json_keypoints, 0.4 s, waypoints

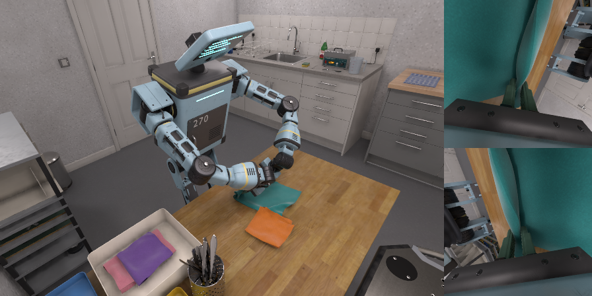R 314 3 788, -63 -5 -77, 77 6 -64, 14. L 305 157 787, -65 -5 -76, -76 -6 65, 11. Base. Camera 917 -710 1651, -61 58 -54, 71 70 -4
{"right": {"points": [389.9, 9.0, 880.6, 300.6, 1.6, 799.0, 327.0, 3.7, 777.1]}, "left": {"points": [382.8, 163.4, 878.2, 293.3, 156.4, 797.1, 317.2, 158.3, 776.7]}, "base": [0.0, 0.0, 0.000]}

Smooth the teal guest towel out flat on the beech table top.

{"right": {"points": [418.0, 11.3, 855.7, 313.8, 2.6, 795.0, 332.4, 4.0, 770.5]}, "left": {"points": [408.6, 165.5, 852.5, 303.3, 157.2, 793.9, 320.2, 158.8, 770.4]}, "base": [-0.1, 0.0, 0.000]}
